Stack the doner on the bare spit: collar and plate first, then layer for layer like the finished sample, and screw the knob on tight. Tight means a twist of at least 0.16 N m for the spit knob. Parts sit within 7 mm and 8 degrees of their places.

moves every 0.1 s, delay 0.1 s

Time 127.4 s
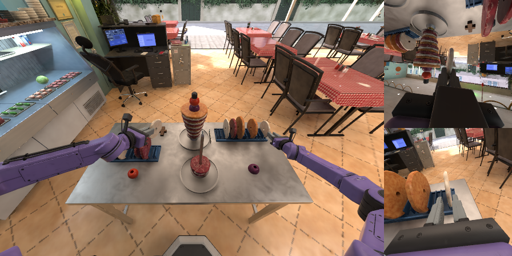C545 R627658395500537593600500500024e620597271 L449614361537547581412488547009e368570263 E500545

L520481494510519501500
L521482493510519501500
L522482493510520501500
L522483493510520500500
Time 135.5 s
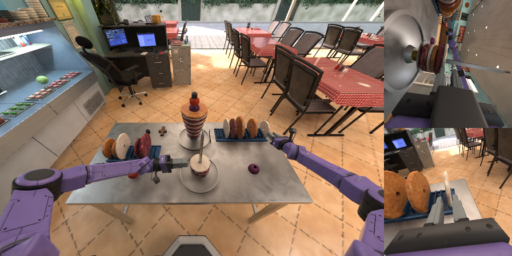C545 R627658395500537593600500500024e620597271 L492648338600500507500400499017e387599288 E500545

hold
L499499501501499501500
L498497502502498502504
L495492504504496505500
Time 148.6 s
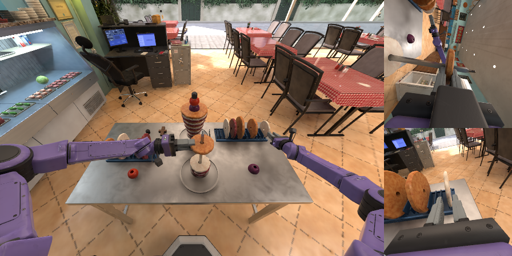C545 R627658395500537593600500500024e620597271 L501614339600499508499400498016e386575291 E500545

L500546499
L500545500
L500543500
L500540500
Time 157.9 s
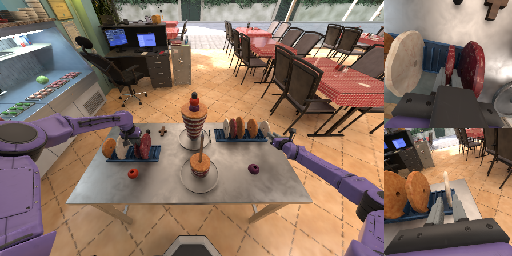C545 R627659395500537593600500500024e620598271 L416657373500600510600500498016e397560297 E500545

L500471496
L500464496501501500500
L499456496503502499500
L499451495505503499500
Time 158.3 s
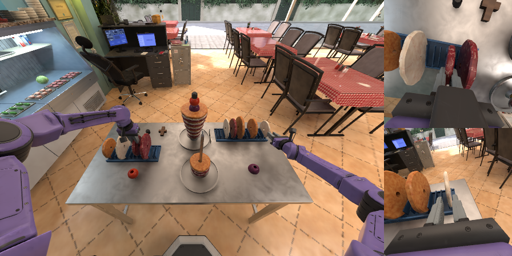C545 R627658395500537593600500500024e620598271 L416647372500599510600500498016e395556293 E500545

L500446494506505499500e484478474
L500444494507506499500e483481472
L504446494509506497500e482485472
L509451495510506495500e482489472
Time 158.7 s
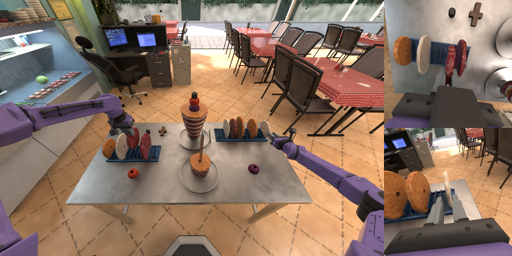C545 R627659395500537593600500500024e620598271 L416629370502598518600499492016e389548284 E500545

L516462494511507491500
L521472493511507488500
L525479492512507486500
L527480492512507485500
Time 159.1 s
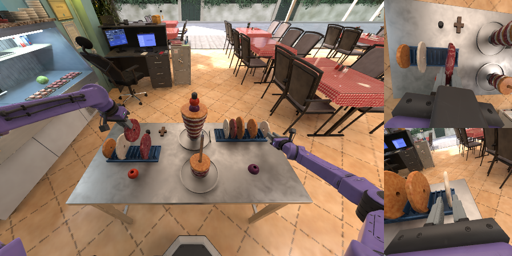C545 R627659395500537593600500500024e620598271 L421614368514594530598491483016e382546274 E500545

L528482492512508484500
L529483492512508484500
L529483491512508484500
L529482490512507484500
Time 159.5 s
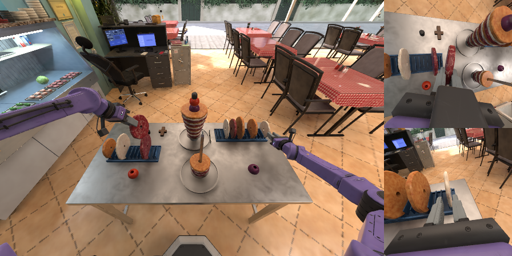C545 R627659395500537593600500500024e620598271 L432607365535584542593476471016e375551267 E500545

L528480490512507484500
L527480490512507484500
L527481491509507484500
L527484490505506483500
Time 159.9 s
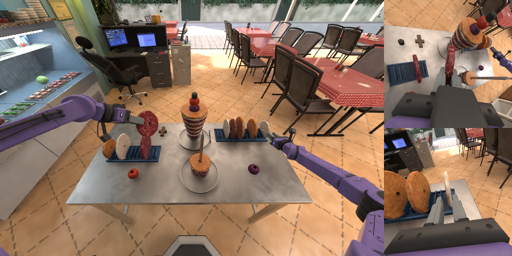C545 R627659395500537593600500500024e620598271 L442599361555567550583463458016e370559261 E500545

L527486490500505483500
L526489490494504483500
L527491490490504484500
L527492490488504483500
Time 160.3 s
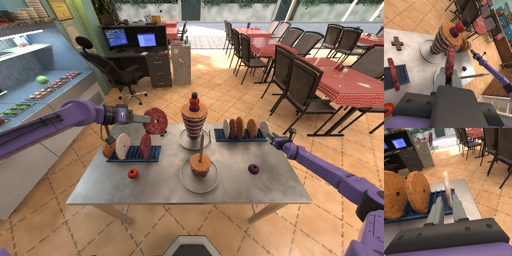C545 R627659395500537593600500500024e620598271 L452594357571553546571447453016e368562260 E500545

L527492490487504483500
L525492490487504483500
L525492489487503484500
L525492489487503483500
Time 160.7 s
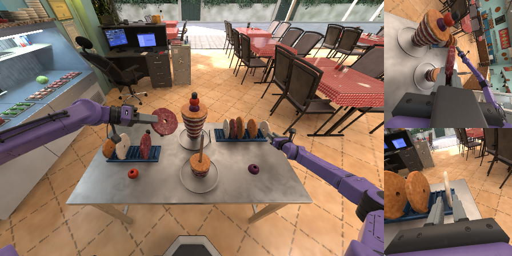C545 R627659395500537593600500500024e620598271 L462591354583543534555427460016e370563265 E500545

L525492489487504483500
L524492489487504483500
L523491489487504483500
L523491490487503483500
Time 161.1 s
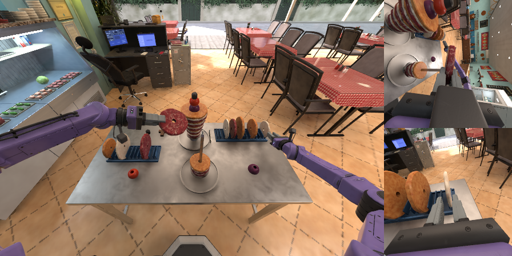C545 R627659395500537593600500500024e620598271 L472588350592530524536411472016e371565269 E500545

L524491490488503484500
L525492490488504485500
L527495489490504487500
L529499489492504489500e507514515
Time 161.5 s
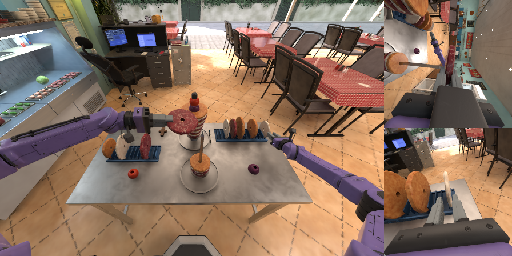C545 R627659395500537593600500500024e620598271 L481585346598514516516402487016e373568273 E500545

L531503488494503491500
L532506487495503494500
L530506488496503495500
L525505489497503497500
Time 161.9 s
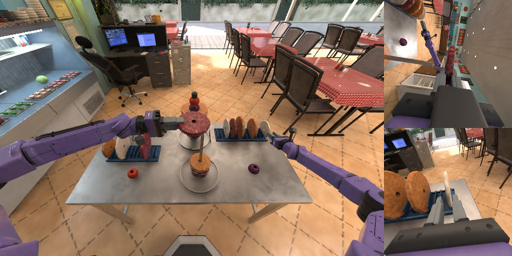C545 R627658395500537593600500500024e620597271 L492585342599503511504400495016e376571279 E500545

L516503493499502498500
L508501496500501498500
L503500497
hold
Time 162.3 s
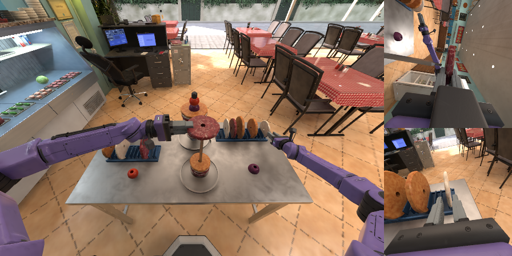C545 R627658395500537593600500500024e620598271 L499586339600501508501400498016e379573283 E500545

hold
hold
L500500500
L500501500
L499503501
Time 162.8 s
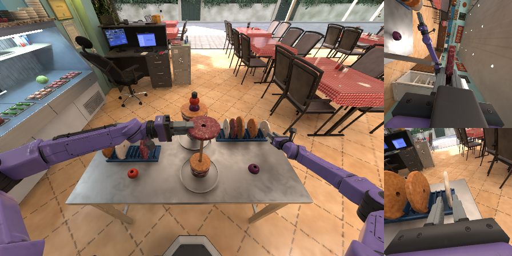C545 R627658395500537593600500500024e620598271 L500587339600500508500400498016e379574283 E500545

L499505501
L499510501
L500515500
L500520500
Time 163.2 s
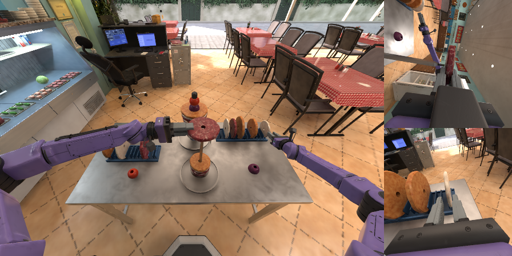C545 R627658395500537593600500500024e620598271 L499589339600500508500400498016e379575284 E500545

L500522500
L500523500
L500523499
L500526499
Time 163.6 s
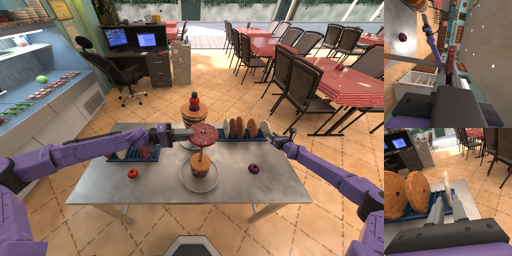C545 R627658395500537593600500500024e620598271 L499598339600500508500400498016e379578284 E500545

L500530499
L500536500
L501540500
L500542500
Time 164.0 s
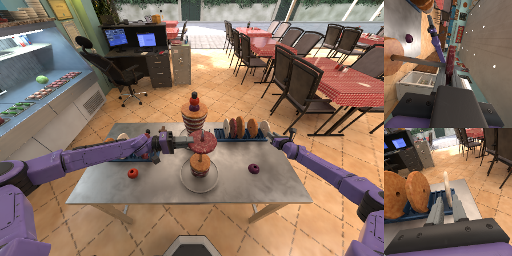C545 R627658395500537593600500500024e620598271 L499610339600500508500400498016e380584286 E500545

L500543500
L500544500
L500544500
L501541500
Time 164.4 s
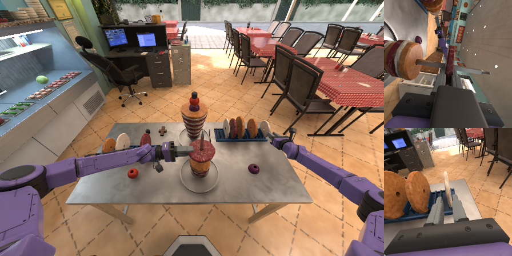C545 R627658395500537593600500500024e620598271 L500626339600500508500400498016e383592287 E500545

L501537499
L501529499
L500520499
L500511499
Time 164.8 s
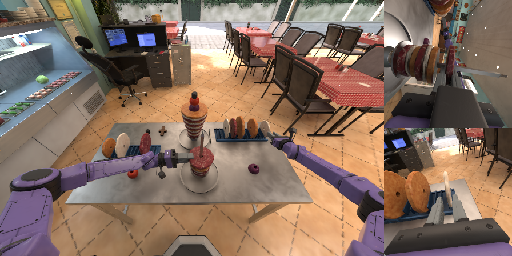C545 R627658395500537593600500500024e620597271 L500640339600500508500400498016e387599288 E500545

L500505499
hold
hold
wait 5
L500497499500500500515
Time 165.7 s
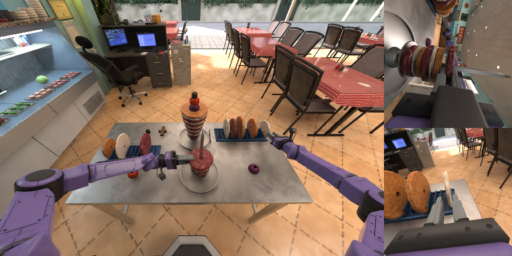C545 R627658395500537593600500500024e620598271 L500642339600500508500400498016e388600289 E500545

L500496499500500500508
L499500499
hold
L497499500
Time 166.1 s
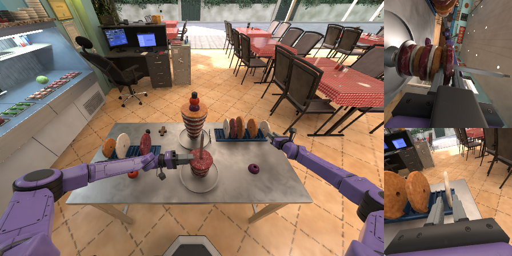C545 R627658395500537593600500500024e620598271 L500641339600500508500400498024e387600289 E500545

L494499499
L488499499
L483499499
L481500499
